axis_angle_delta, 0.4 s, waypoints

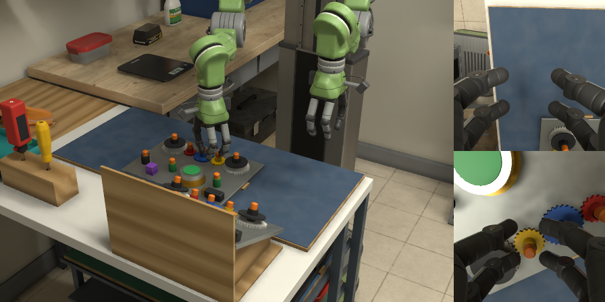R 516 59 64, 0 0 -100, -38 -93 0, 19, tips 18 -18 147, 18 17 147, -18 17 146, -18 -17 146. L 386 305 153, 0 0 -100, 99 12 0, 40, tips 19 28 147, 18 -28 147, -18 -28 146, -18 28 146. Base. Camera 1470 883 793, -67 -54 -50, -63 78 -1

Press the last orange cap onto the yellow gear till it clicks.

right position: -0.1 0.0 -0.3; gripper: 2.3; thumb: 0.0 -0.1 0.0; index: 0.0 0.2 0.0; middle: 0.0 0.2 0.0; ring: 0.0 -0.3 0.0
left position: 0.0 0.0 0.0; gripper: 4.0; thumb: 0.0 0.0 0.0; index: 0.0 -0.1 0.0; middle: 0.0 -0.1 0.0; ring: 0.0 0.0 0.0
base: 0.0 0.0 0.0
